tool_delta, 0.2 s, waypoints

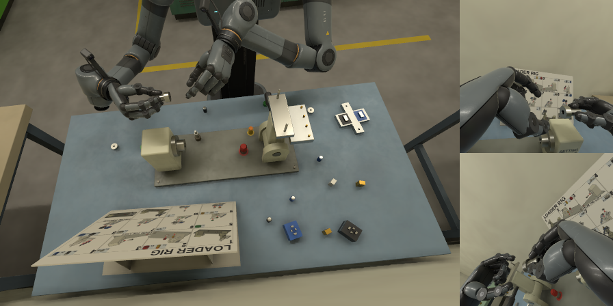R -219 469 363, 100 0 9, 9 0 -100, 6, tips 17 34 123, 24 55 124, 6 57 124, -14 43 56. L -121 457 379, -73 57 -38, -24 30 92, 29, tips 17 -15 123, 26 -77 125, 6 -44 75, -13 -40 67. Base. Camera 752, -5 92 40, 100 5 0

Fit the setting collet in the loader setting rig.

R500500500500500500494t502518493i499491497m500490495r500500500 L506502511t500500500i500500500m500500500r500500499 B500500500
